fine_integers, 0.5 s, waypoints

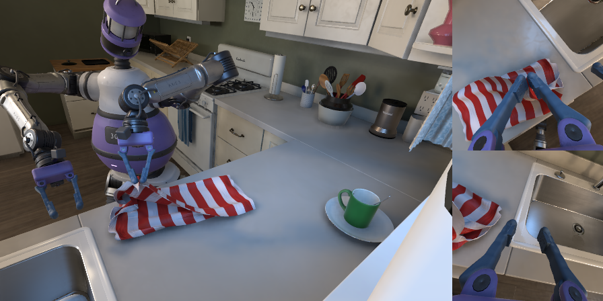R 669 145 1003, 57 62 -54, 74 -68 0, 41. L 594 312 1069, 48 20 -86, 39 -92 0, 2. Camera 1100 587 1471, -87 -9 -49, -14 99 7
66942,14508,100285,-22500,-9879,-12372,4052,59396,31210,106870,-28703,-5814,-8009,207

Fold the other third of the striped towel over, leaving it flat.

66950,14465,100260,-22415,-9856,-12514,4052,55316,30630,109855,-28722,-5765,-7873,398
